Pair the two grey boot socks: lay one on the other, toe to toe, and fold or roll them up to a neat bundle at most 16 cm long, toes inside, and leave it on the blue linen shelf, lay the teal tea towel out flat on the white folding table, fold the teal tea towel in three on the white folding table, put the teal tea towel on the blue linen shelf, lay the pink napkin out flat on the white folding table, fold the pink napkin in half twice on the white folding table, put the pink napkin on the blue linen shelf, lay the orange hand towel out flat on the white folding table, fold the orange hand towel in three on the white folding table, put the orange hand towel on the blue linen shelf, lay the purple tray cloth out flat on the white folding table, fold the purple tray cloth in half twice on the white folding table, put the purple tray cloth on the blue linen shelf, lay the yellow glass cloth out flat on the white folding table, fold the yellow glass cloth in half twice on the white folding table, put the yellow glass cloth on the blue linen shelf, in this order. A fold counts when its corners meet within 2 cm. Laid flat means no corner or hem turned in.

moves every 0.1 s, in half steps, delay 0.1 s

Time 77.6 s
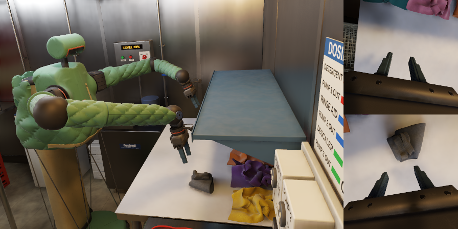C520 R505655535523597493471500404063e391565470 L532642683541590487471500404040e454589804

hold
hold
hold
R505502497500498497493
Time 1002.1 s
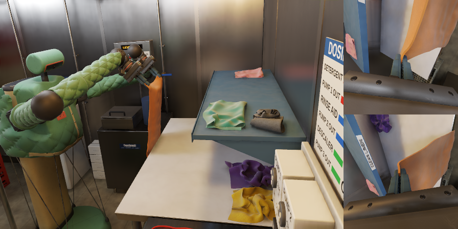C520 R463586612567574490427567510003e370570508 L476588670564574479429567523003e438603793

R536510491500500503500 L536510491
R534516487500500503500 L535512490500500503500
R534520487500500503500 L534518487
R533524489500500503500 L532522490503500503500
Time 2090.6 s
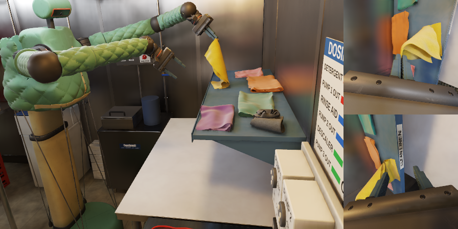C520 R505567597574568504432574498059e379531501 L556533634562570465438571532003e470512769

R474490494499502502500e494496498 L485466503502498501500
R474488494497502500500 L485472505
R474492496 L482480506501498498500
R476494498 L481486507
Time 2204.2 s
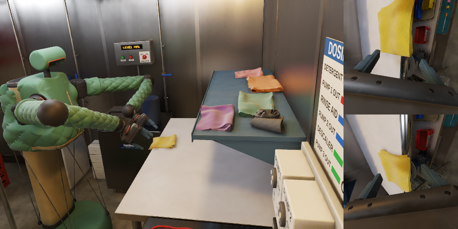C520 R451675627578562503438579497095e367582522 L457676660569561462446579529096e439622803

R501514498 L503520497
R501516498500500500503e504536495 L501520496500500500503
R504514498 L501516496
R506510500 L504514495
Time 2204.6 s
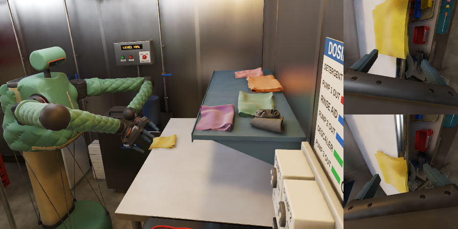C520 R452679627579562503438579497105e369587521 L458681659569562462446579529105e439626802

R507504501 L510508495e505500491
R510504501 L512508492
R517502499 L516506490
R520502498 L519504490
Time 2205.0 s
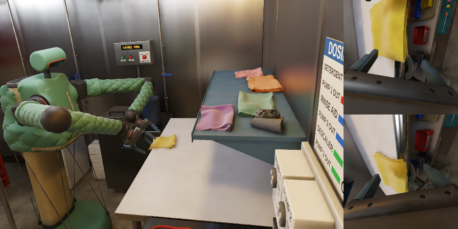C520 R454681627579562503438579497105e369589522 L460683658569561462446579529105e439627801

R520502498 L518502489
R517500499 L515500489
R515498497e509502508 L513498490
R513498498 L512496492
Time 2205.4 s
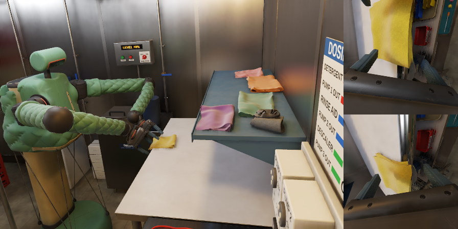C520 R459682627579562503438579497105e371590523 L465684655569562462446579529105e440627799

R511494496 L511496493
R511494496 L509496492
R510492498 L508494491
R508494499 L506492492
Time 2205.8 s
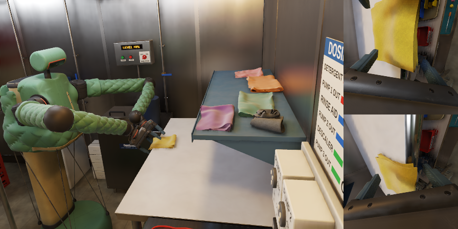C520 R462681626579562503438579497105e371589523 L467684654569562462446579529105e441627798

R507492498 L505492497
R504494498 L503492497
R501492498e505496504 L500490497
R498490499 L498490499
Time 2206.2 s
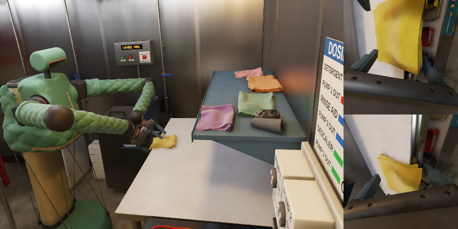C520 R464680626579562503438579497105e371589524 L469683653569561462446579529105e441626797

R496488499 L498488499
R494486500 L497488500
R496486502 L494488500
R499488502 L493488502
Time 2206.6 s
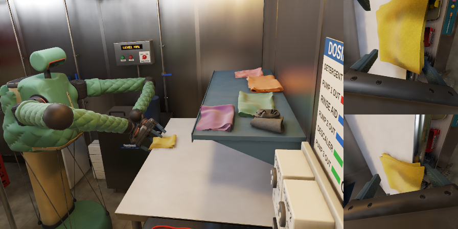C520 R464678626579562503438579497105e371587524 L469681653569562462446579529105e441625797

R498488499 L490486502
R498486499 L489486501e503492497
R497488500 L490486502
R494490500 L493486502
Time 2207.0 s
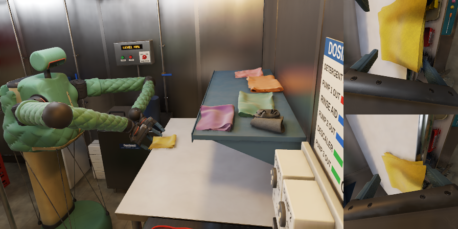C520 R464676626579562503438579497105e371586524 L467679653569561462446579529105e441624797

R496490499 L494488500
R497490500 L496486499
R497492500 L497486500
R497490500 L497486500
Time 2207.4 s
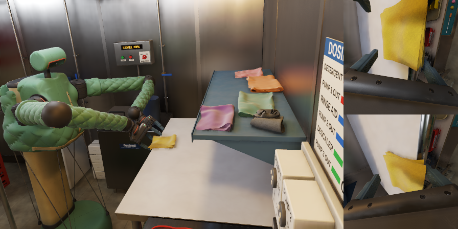C520 R463675626579562503438579497105e370585523 L466676654569561462446579529105e441623798

R497488500 L496486499
R497490500 L496486499
R497490500e505496504 L497486500
R497488500 L497486500
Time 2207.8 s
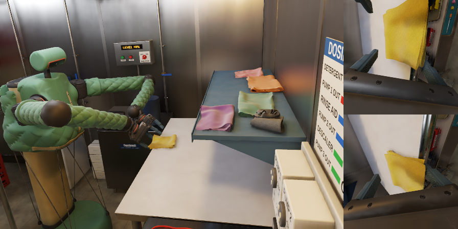C520 R463673626579562503438579497105e370584523 L466674654569561462446579529105e441621798

R498488499 L498486499
R498490499 L498488499
R498492499 L498490499
R498494499 L498492499
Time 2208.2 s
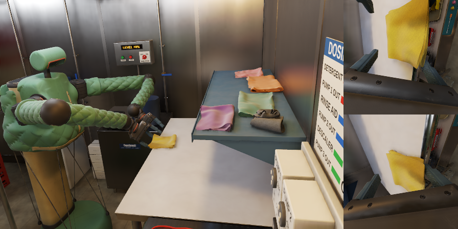C520 R463671626579562503438579497105e369582523 L466672654569562462446579529105e441620798

hold
L497496500
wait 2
R498494499 L498494499
R498492499 L500492497
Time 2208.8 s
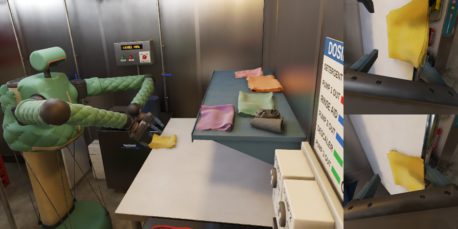C520 R463671626579562503438579497105e369582523 L466672654569561462446579529105e441620798

R497490500 L501488496501502498500
R497490500 L501486496
R497488500 L500488497
R497488500 L498490499
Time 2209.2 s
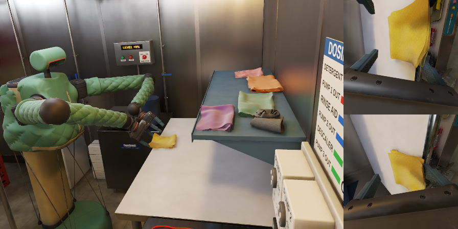C520 R463670626579562503438579497105e369581523 L467670653569561462447579530105e441619798

R497490500 L497490500
R500492500 L498490499
R501494498 L501494496
R501498496e503502503 L502498494
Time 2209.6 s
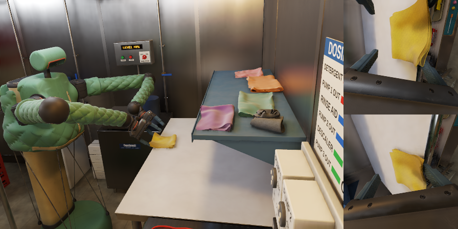C520 R464668626579562503438579497105e368580523 L467668653569561462446579530105e442618798

R500500494 L504502493e505502488
R500500494501500498500 L502502491
R501500493 L501502490
R501504493 L499506492
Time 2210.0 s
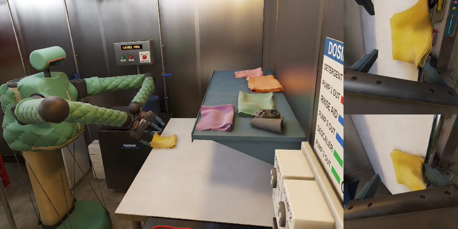C520 R464668625579561503439579497105e368579523 L468668652569561462447579530105e442618796

R501500496 L502502491
R500500497 L504500493
R498500496
L498498499
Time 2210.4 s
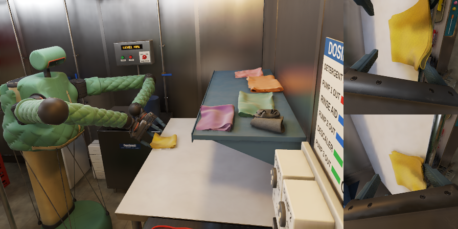C520 R465669624579561503439579497105e368581522 L469670650569561462446579530105e443619795

R498498499 L498498499
L498498499
hold
hold
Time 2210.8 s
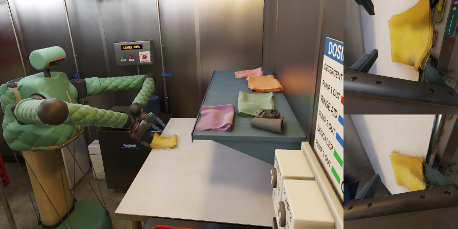C520 R465669624579561503439579497105e368581522 L469670650569561462446579530105e443619794

hold
hold
R499496502
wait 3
R496496502 L495496503
R495494503 L492496506499500502500
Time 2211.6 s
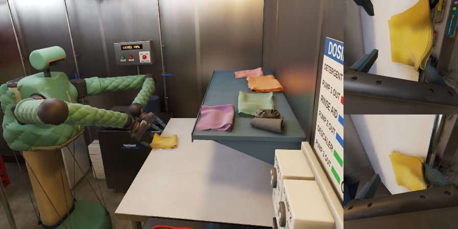C520 R465669624579561503439579497105e368581522 L469670650569561462446579530105e443619794

R495494506499500502500 L489496509
R494494508 L487496512
R492498506 L488498511
R490500505 L489500507
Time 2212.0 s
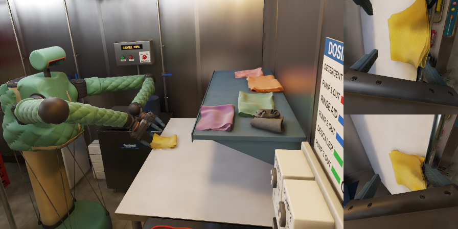C520 R465669625579562503438579497105e368580523 L468670652569562461446579529105e442619797

R492502503 L490504502
R490504502 L490506502
R492508501 L493508502
R494510500 L495508503
